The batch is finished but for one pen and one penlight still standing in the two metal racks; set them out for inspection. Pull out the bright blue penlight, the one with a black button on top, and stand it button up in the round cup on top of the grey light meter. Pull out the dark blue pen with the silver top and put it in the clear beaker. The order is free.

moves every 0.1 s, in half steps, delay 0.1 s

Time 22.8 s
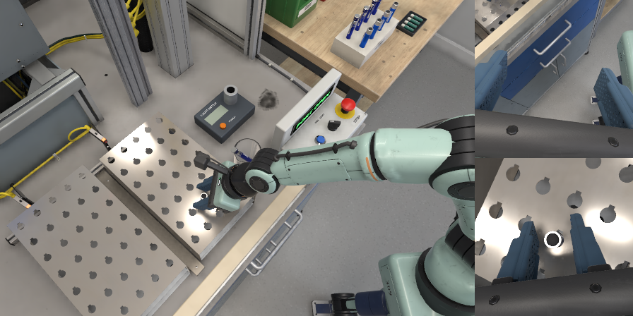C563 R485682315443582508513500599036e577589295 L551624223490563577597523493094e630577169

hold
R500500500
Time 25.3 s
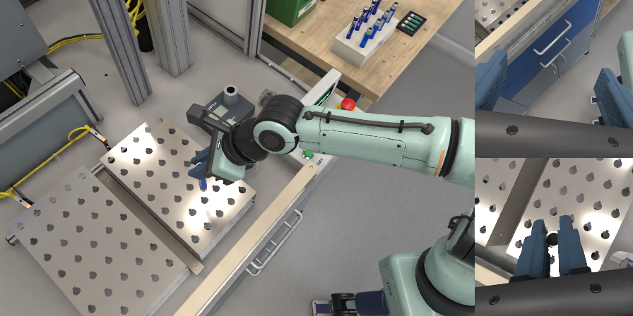C563 R485644315443582508513500599015e588581286 L551624223490563577597523493094e630577169

R532500622500502500500
R537500636
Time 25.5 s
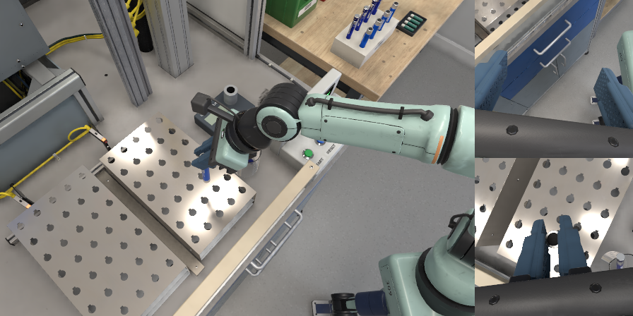C563 R487644323443582508513500599015e589581290 L551624223490563577597523493094e630577169

R538498640500502500500
R540498640
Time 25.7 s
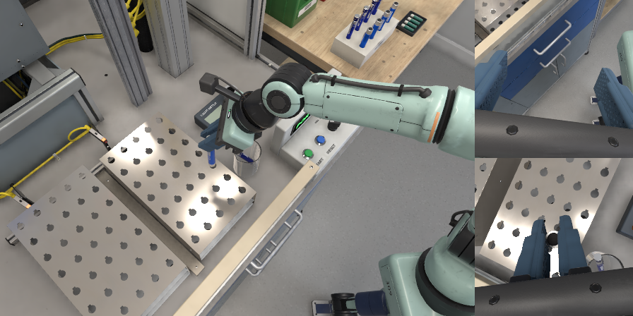C563 R490644333443582508514500599015e589581295 L551624223490563577597523493094e630577169

R538498640500502500500
R537500642
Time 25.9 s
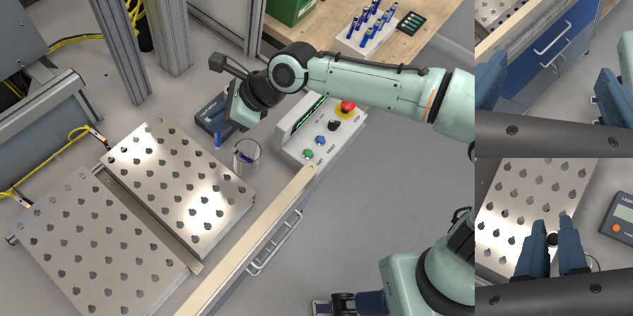C563 R493644345443582508514500599015e589582300 L551624223490563577597523493094e630577169

R538500640500502500500
R537500636
